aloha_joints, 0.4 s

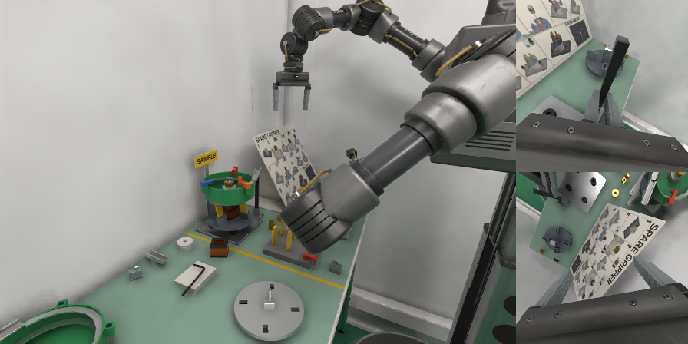R joints 126 1 -123 77 -68 42 -156, 576 -75 362, 0 0 -100, 65 76 0, 110. L joints 43 31 -93 131 -8 -48 55, 329 -44 104, 30 -79 -54, -93 -37 2, 11. Torso joints 829. Base. Camera 183 844 442, 47 -82 -32, -86 -50 1
[0.755, 0.540, -1.624, 2.295, -0.147, -0.830, 0.952, 0.10, 2.198, 0.023, -2.139, 1.344, -1.185, 0.728, -2.730, 1.00, 0.829, 0.000, 0.000, 0.000]

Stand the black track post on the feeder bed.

[0.755, 0.540, -1.624, 2.295, -0.146, -0.829, 0.951, 0.00, 2.072, 0.104, -2.048, 1.597, -1.202, 0.479, -2.276, 0.60, 0.829, 0.000, 0.000, 0.000]
